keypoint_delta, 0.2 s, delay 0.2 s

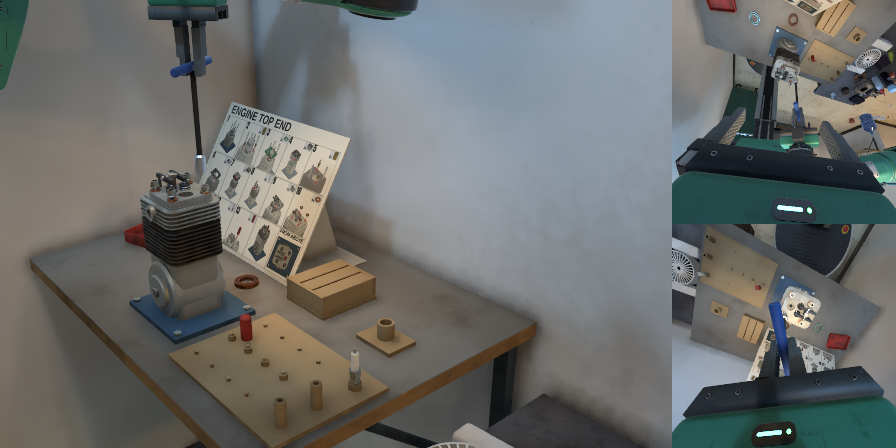R -224 191 1122, 0 100 -1, -96 0 27, 13. L -169 51 1317, -28 83 -48, 79 -9 -61, 110. Base. Camera 610, 0 38 93, 100 1 0

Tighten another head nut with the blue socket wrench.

R484500501486500522516500481 L500500500 B500500500
